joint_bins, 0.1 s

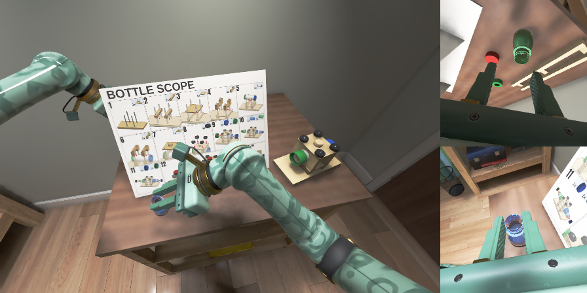R joints 45 3 -50 115 88 -90 0, 371 153 861, -14 85 -50, 99 16 0, 23. L joints 93 54 -75 74 122 -83 -13, 660 337 859, 29 -38 -88, 80 60 0, 47. Torso joints 191. Base. Head 3 48. Camera 214 4 1221, 67 3 -74, 5 -100 0

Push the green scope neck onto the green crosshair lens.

128 128 128 128 128 128 128 48 125 125 129 123 126 131 124 109 128 128 128 128 128 128
